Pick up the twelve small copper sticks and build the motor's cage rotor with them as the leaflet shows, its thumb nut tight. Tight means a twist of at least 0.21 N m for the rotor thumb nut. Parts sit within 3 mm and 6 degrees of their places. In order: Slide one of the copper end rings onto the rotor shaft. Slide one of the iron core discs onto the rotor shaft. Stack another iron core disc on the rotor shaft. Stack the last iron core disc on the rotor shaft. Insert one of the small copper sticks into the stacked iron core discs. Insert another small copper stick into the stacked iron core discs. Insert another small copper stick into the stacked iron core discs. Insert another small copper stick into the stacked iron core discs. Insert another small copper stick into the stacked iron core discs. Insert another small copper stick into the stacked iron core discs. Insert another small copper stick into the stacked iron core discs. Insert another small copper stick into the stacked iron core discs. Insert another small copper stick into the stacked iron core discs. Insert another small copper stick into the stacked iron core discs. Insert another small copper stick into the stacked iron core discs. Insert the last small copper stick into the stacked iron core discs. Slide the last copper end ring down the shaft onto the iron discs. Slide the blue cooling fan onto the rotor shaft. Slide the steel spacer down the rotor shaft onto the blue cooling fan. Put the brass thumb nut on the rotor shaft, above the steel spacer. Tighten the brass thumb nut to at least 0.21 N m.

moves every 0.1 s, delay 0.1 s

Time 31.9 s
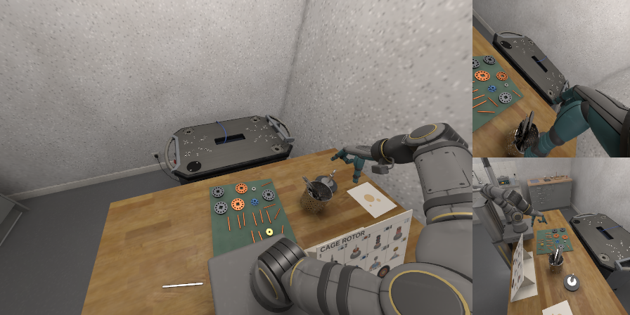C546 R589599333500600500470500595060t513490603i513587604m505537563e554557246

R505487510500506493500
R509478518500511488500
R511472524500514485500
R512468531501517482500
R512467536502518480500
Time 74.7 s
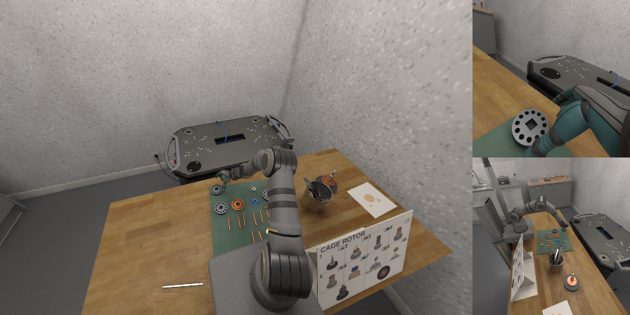C546 R478688383458588477449499586061t513489603i513589604m505537563e533587328

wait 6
R494505496
R487512492
R484521490
R486526492
R490526494
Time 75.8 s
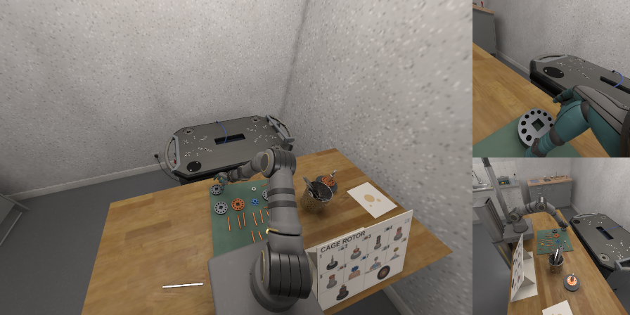C546 R474693380458588477449499586061t513489603i513589604m505537563e533591330

R495522497
R498515498
hold
hold
hold
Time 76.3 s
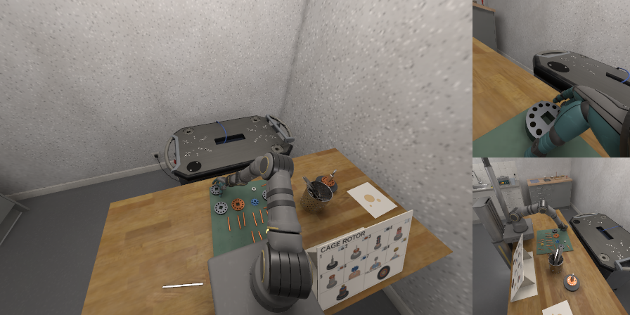C546 R473699379458588477449499586061t513489603i513589604m505537563e533596331

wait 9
Rt500504501i500490502
Rt500505502i500489502
hold
Rt500507500i500494500
Rt500505500i500501500
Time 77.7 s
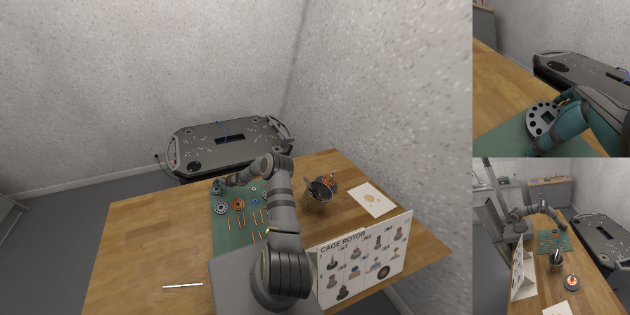C546 R473699380458588477449499586052t513494605i513580605m505537563e533596331

Rt500504500i500501500
Rt500504500
Rt500505500
hold
Ri500495501
Rt501516501i501481501m500500498
Rt501529498i502469498m500500497
Rt502534496i503465496
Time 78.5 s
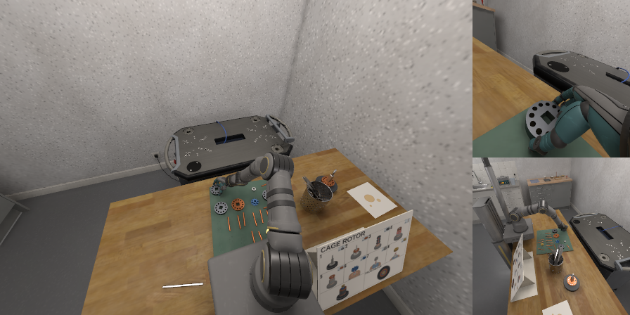C546 R473699380458588477449499586043t513502605i513578606m505537560e533596331

Rt502535495m500500497
Rm500500497
hold
Ri501466495m500500497
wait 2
Rt503534495m500500498
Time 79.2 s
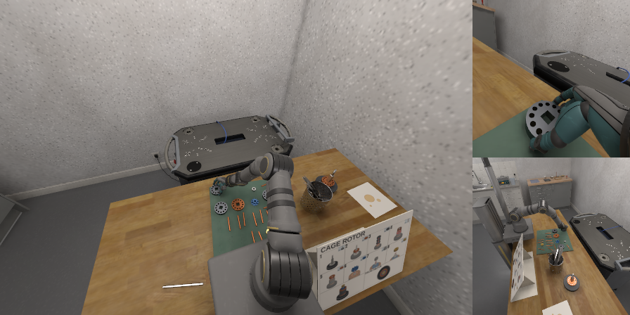C546 R473699379458588477449499586043t513502605i513578606m505537555e533596331

hold
R500498501
R500495501m500501498
R500489501
R500481500
R505472499500501500500
R515462498500503500500
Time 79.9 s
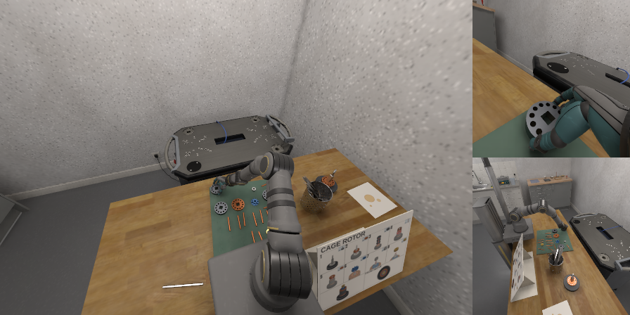C546 R473696380459588477449499586043t513502605i512577606m505538553e533592330

R530456496500507501500
R546456493500511501500
R558459490499514501500
R565462488499515500500
R568464487499516500500
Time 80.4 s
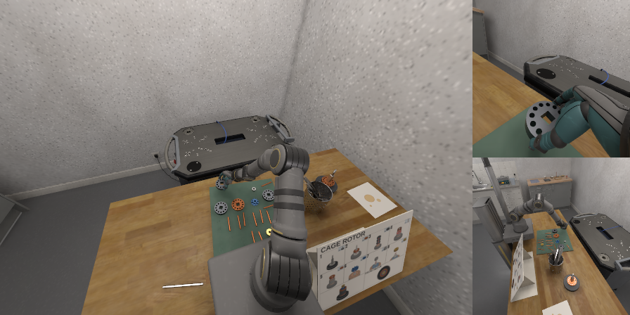C546 R486681378455588482459498591043t513502605i512577606m505538553e541577321

R570465487500516500500
R570465487500516500500
R570465488500516500500
R570465489499516500500
R571467489499517500500
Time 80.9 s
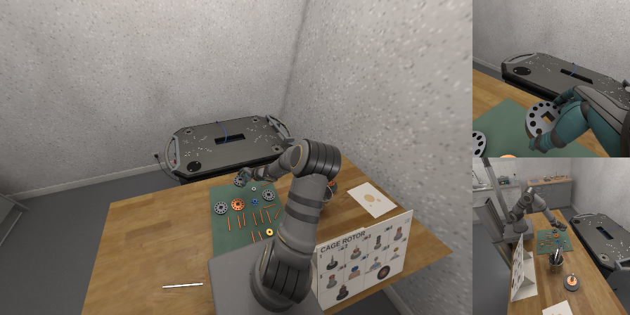C546 R512668374453588491479498598043t513502605i512577606m505538553e547563306

R571468490499517500500
R572470491500517500500
R573472493500517500500
R574475494500517500500
R575477496500517500500t501534495
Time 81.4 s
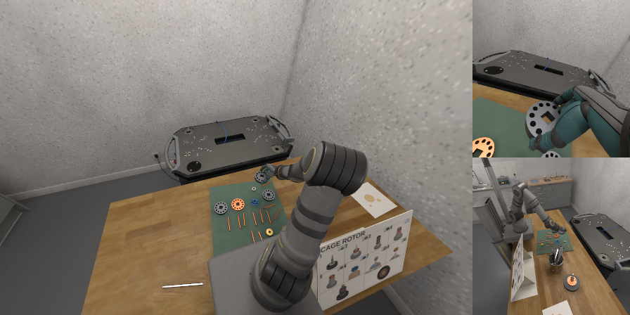C546 R539656371452588502501499600043t513502605i512577606m505538553e548557295

R575479498500517500500
R576482500500518500500
R576485501499518500500
R577489503499518500500
R577492505500518499500
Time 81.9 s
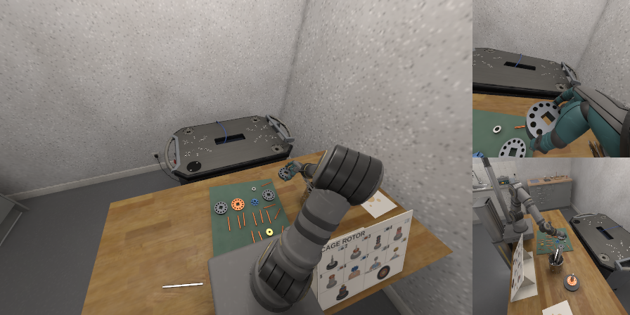C546 R567650370453588512524499597043t512502605i512577606m505538553e552557293

R577495507500517499500
R577498509500517499500
R576500510500517500500
R576502511500517500500
R575504512500517499500
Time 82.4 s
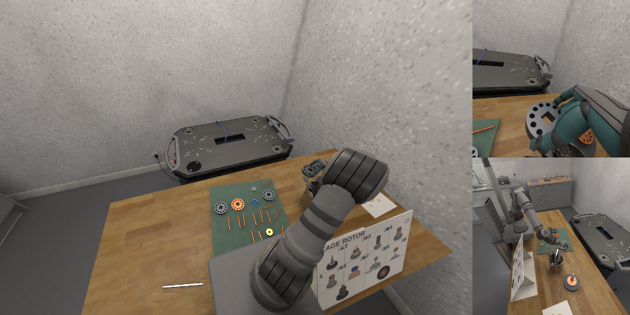C546 R596648374457588522545500589043t511502605i512577606m505538553e560564298

R575505513500517499500
R576507513500518499500
R575510513501517499500
R572515512501517499500
R568521512501516499500
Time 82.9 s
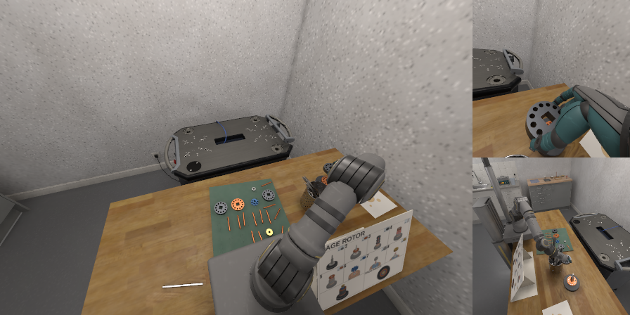C546 R625651378463588530563500578043t511502605i512577606m505538553e571578305

R560524511501514499500
R549524509500512499500
R535520507500508499500
Rt504535495
R509506503501503499500
